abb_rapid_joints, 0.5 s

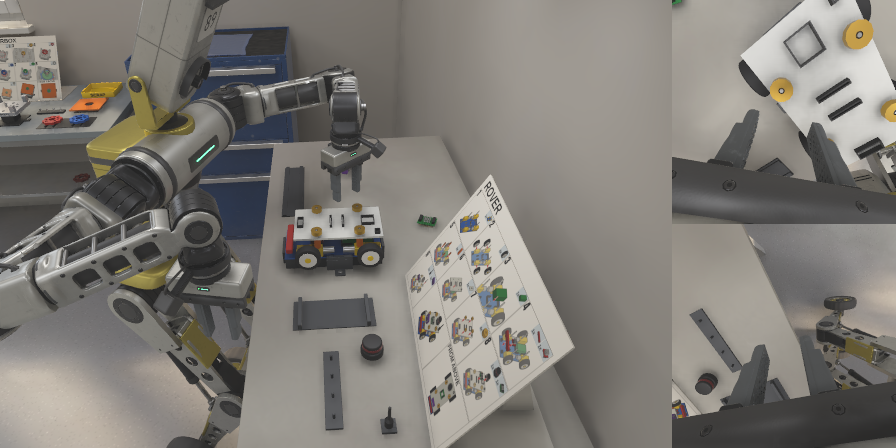R joints 144 81 -123 119 -74 104 119, 329 -360 184, 0 -1 -100, -99 -14 0, 32. L joints 92 41 -78 114 98 -101 -136, 382 137 138, 0 0 -100, -51 -86 0, 50. Torso joints 370. Base. Camera 665 -789 753, -26 76 -59, 95 30 -3
T_ROB_R: MoveAbsJ [143.5,80.9,-123.0,118.8,-73.8,103.9,119.5], vmax, fine, tool0;
T_ROB_R: g_MoveTo 32.5;
T_ROB_L: MoveAbsJ [92.5,41.1,-78.4,114.4,97.5,-101.2,-136.3], vmax, fine, tool0;
T_ROB_L: g_MoveTo 50.4;
Set_torso [369.9];
Set_base [0.0,0.0,0.0];

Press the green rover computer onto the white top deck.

T_ROB_R: MoveAbsJ [143.4,81.0,-123.0,118.9,-73.9,103.8,119.5], vmax, fine, tool0;
T_ROB_L: MoveAbsJ [91.8,42.1,-80.9,100.5,93.2,-99.9,-110.0], vmax, fine, tool0;
T_ROB_L: g_MoveTo 57.9;
